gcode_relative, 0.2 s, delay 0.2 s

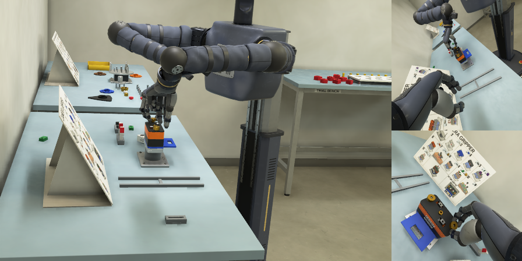R 393 -55 998, 1 -1 -100, 99 -11 1, 13, tips 16 33 124, 24 64 125, 6 59 124, -10 43 56, -22 42 51. L 582 290 1088, 0 0 -100, 34 94 0, 26, tips 14 -26 124, 24 -67 125, 6 -67 125, -10 -40 66, -22 -39 60. Base. Camera 1465 1550 1490, -60 -76 -27, -79 60 8

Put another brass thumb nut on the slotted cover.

T1 G91 G1 X0.9 Y1.8 Z1.8 A-0.2 B0.3 C1.0 S19.3
T1 M100 (thumb) -0.3 -2.5 0.0
T1 M100 (index) -0.1 3.2 0.1
T1 M100 (middle) 0.0 2.5 0.3
T2 G91 G1 X0.0 Y0.0 Z0.0 A0.0 B0.0 C0.0 S26.3
